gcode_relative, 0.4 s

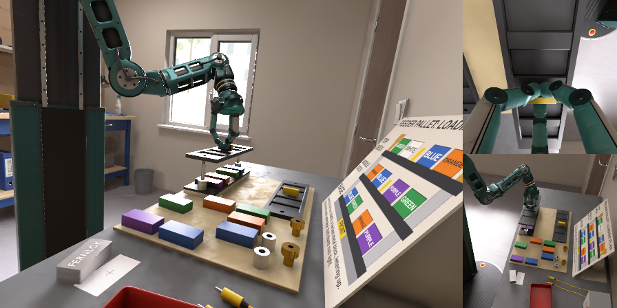R 279 346 134, -2 3 -100, -99 11 2, 5, tips 0 -7 151, 6 3 151, -17 10 152. Base. Camera 799 -158 235, -69 71 -17, 70 71 10

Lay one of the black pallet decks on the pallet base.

G91 G1 X-0.9 Y0.0 Z-16.3 A0.4 B0.2 C0.0 S11.7
